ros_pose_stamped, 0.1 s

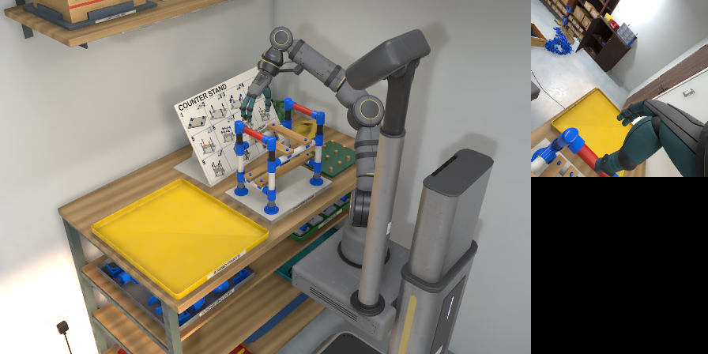R 432 46 355, 1 0 -100, 3 100 0, 65, tips 13 1 104, 18 78 105, 3 78 105. Base. Camera -541 1062 1097, 56 -60 -57, -73 -68 0
pose: {position: {x: 0.4320, y: 0.0460, z: 0.3546}, orientation: {x: 0.016, y: 1.000, z: 0.000, w: 0.004}}
gripper: {position: 0.0647}
thumb: {thumb_x: 0.0127, thumb_y: 0.0008, thumb_z: 0.1044}
index: {index_x: 0.0179, index_y: 0.0781, index_z: 0.1054}
middle: {middle_x: 0.0033, middle_y: 0.0780, middle_z: 0.1050}
base: {forward: 0.0000, left: 0.0000, turn_left: 0.000}

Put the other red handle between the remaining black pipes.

pose: {position: {x: 0.3886, y: 0.0676, z: 0.3900}, orientation: {x: 0.016, y: 1.000, z: 0.000, w: 0.003}}
gripper: {position: 0.0693}
thumb: {thumb_x: 0.0127, thumb_y: -0.0021, thumb_z: 0.1041}
index: {index_x: 0.0178, index_y: 0.0803, index_z: 0.1054}
middle: {middle_x: 0.0030, middle_y: 0.0806, middle_z: 0.1050}
base: {forward: 0.0000, left: -0.0001, turn_left: 0.000}
